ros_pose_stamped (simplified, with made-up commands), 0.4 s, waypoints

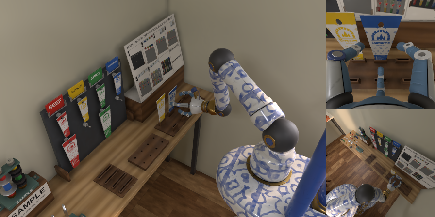R 574 -265 103, 95 -4 -30, -19 -86 -47, 83, tips 0 -50 147, 43 25 147, -43 25 147. Base. Camera 38 791 1088, 39 -65 -65, -86 -51 0
pose: {position: {x: 0.5737, y: -0.2647, z: 0.1032}, orientation: {x: -0.774, y: 0.224, z: -0.575, w: 0.140}}
gripper: {position: 0.0832}
thumb: {thumb_x: 0.0000, thumb_y: -0.0499, thumb_z: 0.1470}
index: {index_x: 0.0429, index_y: 0.0248, index_z: 0.1470}
middle: {middle_x: -0.0427, middle_y: 0.0248, middle_z: 0.1465}
base: {forward: 0.0000, left: 0.0000, turn_left: 0.000}

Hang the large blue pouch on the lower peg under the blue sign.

pose: {position: {x: 0.5987, y: -0.2659, z: 0.1023}, orientation: {x: -0.774, y: 0.224, z: -0.576, w: 0.140}}
gripper: {position: 0.0836}
thumb: {thumb_x: 0.0000, thumb_y: -0.0500, thumb_z: 0.1470}
index: {index_x: 0.0432, index_y: 0.0249, index_z: 0.1470}
middle: {middle_x: -0.0430, middle_y: 0.0249, middle_z: 0.1465}
